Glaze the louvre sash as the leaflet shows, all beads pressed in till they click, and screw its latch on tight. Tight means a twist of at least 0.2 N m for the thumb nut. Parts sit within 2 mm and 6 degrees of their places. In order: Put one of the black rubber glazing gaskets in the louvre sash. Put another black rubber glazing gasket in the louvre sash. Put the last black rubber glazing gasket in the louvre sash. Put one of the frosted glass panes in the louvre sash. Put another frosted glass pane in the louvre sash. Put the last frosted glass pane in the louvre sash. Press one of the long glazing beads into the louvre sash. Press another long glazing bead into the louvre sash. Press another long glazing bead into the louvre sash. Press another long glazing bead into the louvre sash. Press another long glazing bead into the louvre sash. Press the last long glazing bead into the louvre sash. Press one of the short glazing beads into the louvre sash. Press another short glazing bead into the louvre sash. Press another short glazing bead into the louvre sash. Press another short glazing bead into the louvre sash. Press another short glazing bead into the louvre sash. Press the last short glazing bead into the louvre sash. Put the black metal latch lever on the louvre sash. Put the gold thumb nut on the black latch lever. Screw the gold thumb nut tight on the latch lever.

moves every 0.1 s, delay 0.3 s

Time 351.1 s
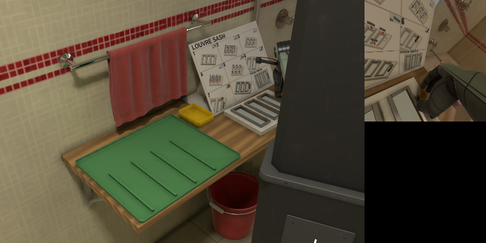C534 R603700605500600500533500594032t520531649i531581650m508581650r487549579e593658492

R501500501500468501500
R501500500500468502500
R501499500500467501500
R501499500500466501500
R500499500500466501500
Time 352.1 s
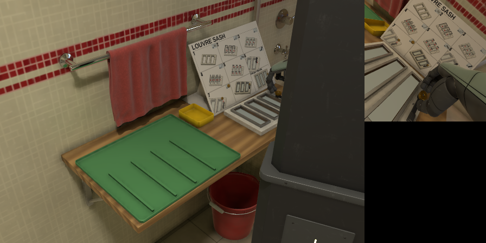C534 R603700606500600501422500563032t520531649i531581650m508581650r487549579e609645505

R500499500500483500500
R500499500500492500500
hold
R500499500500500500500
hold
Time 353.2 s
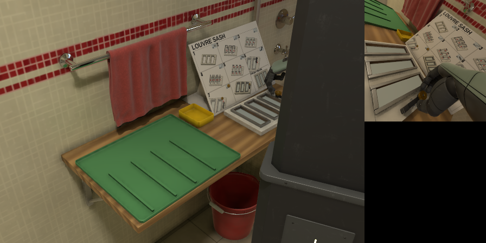C534 R603700606500600500405500531028t520532649i531580650m508580650r487549579e613629519

Rt500499500i500495500m501500500
R500500500500504500500t500504499i499499499m500499499
R501500500500512500500t501509498i499499499m500498499r500500498
R501500500500519500500t501511497i499498498m499496498r500500496
R500500499500521500500t501508498
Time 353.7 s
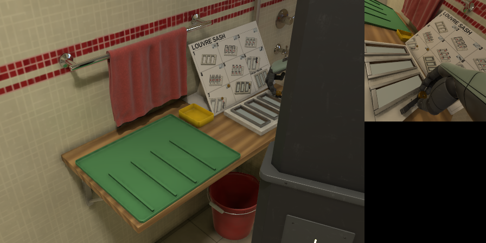C534 R603700606500600500405500532021t519534649i531574650m508575650r487549579e613629519

R499499500500521500500i499495499r500500497
R500500500500523500500t502508498m500495498r500500497
R500500500501529500500m500496499r500500497
R500501500501533500500i499495499r500501497
R500501500500534500500t501507499r500501497
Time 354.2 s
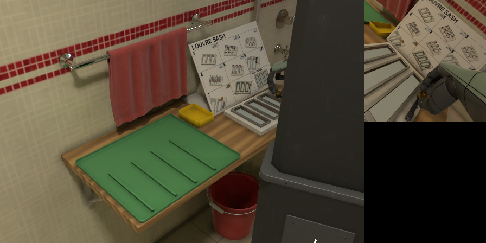C534 R603700606500600500423500564018t519538648i531574650m508574649r487549575e610642508

R500501500500533500500t501504499i500497499m500499499
R500502500500532499500
R500502500500532499500
R500502500500532499500i499497499m500498500r500500501
R500502501500532499500
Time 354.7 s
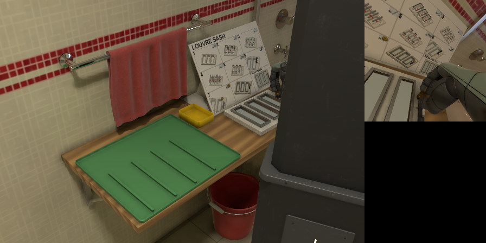C534 R603700605499600500474500596017t519538648i531574650m508574649r487550570e603655495

R500502500500532499500
R500502500500531499500
R500502500499532499500
R500502500499533499500
R500502500499533499500
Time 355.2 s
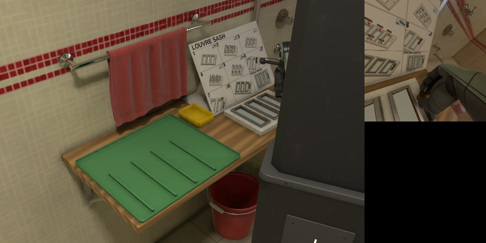C534 R603700605499600501534499594017t519538648i531574650m508573649r487550571e595658491

R500502500499534499500
R500502500499535499500
R500502500499532499500
R500502500499519500500
R501502500499507500500
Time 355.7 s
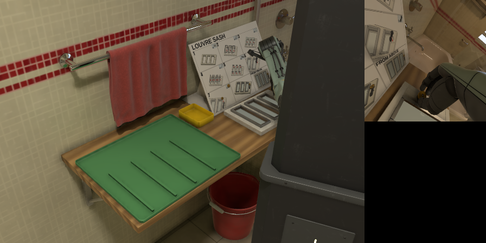C534 R603700606500600501583500556017t519538648i531573649m508573649r487550571e588653498

hold
R500502499
Rt502504500i500499500m501500500r500500501
Rt500501500m501500500r500500501
Rt500499500i500501500m500501500r500500499
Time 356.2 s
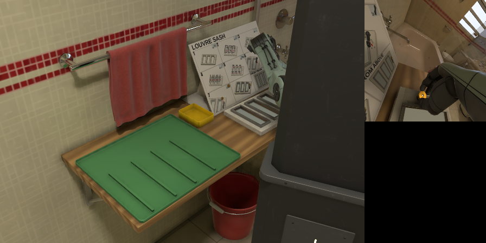C534 R603700606500600501594499533017t518537648i531573649m508573649r487550571e585646506

Rr500500499
Rt500499500i500501500m499501500
Rt500499500i500501500m500502500
R500501500t500496500i500504500m500504500
Rt500495500i500505500m500504500
Rt500497500
Rt501499500m500502500r500499504
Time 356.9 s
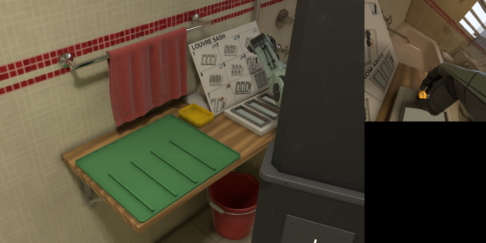C534 R603700605500600500594500534021t518535648i531575650m508575649r487550571e585646506

R500500500500496500500i500501500m500502500r500499506
R500500500500483500500i500501500r500499506
R500500500500470500500r500500504
R501500499500465500500r500500503
R501500499501465500500
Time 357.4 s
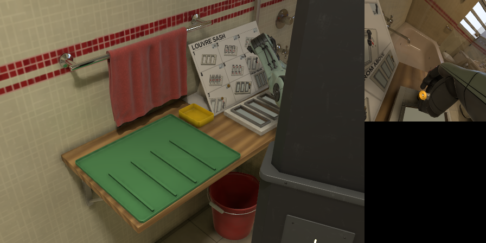C534 R603700606500600500593500536030t519531648i531580650m508580649r487549575e585647505

R500500500501466501500
R500500501500467501500
R501500500500468500500
R501499500501468501500
R500499500501468501500
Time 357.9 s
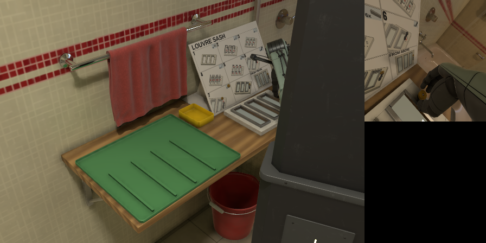C534 R603700605501600500561500580030t519531648i531581650m508581649r487549579e591657493

R500500500500468501500
R501500500500468501500
R501500500500468501500
R501500500500468501500
R501500500500467501500
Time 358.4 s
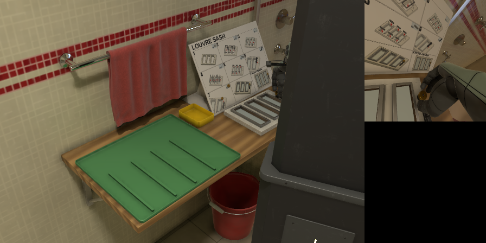C534 R603700605501600500498500600030t519531648i531581650m508581649r487549579e598657492

R500499500500466501500
R500499500500466501500
R501499500500470501500
R501499500500475501500
R500500500499478500500
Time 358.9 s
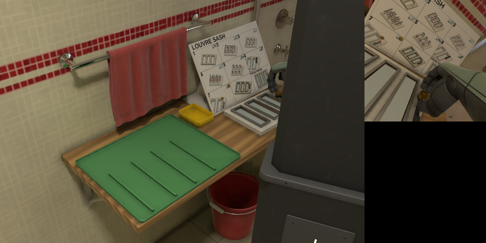C534 R603700606501600500440500580030t519531648i531581650m508581649r487549579e606650501

R500500500499479500500
R500499500500480500500
R500499500500487501500
hold
hold
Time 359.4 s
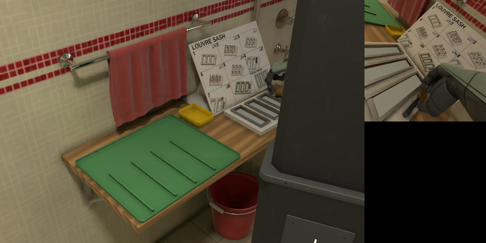C534 R603701606500600500411500546030t519531648i531581650m508581649r487549579e612635514

hold
hold
Rt501504500i500496500m500497500
hold
Rt500504500i500496500m500496500
Rt500503500i500496500m500496500
